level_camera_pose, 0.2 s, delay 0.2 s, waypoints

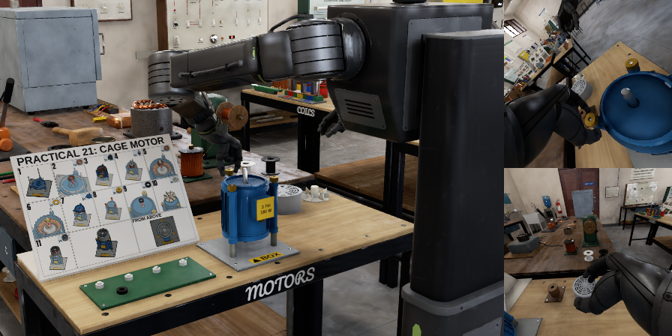R 201 390 1751, -68 71 -19, -27 0 96, 35, tips 13 15 104, 20 63 105, 5 63 105, -8 34 56, -18 33 50. L -60 460 1614, 0 100 0, -68 -1 -73, 20, tips 13 -17 104, 13 -62 105, 6 -37 60, -9 -34 53, -18 -33 48. Base. Camera 1412, 0 27 96, 100 1 0
R550598688432571481473500596035t500500500i500500500m500500500r500500500l500500500 L485615653500600500432499427020t500500500i500500500m500500500r500500500l500500500 B500500500

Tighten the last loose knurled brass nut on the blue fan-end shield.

Ri501500500m500499500l500500499 L482614650500600499432499427020m500500502r500499502l500500501
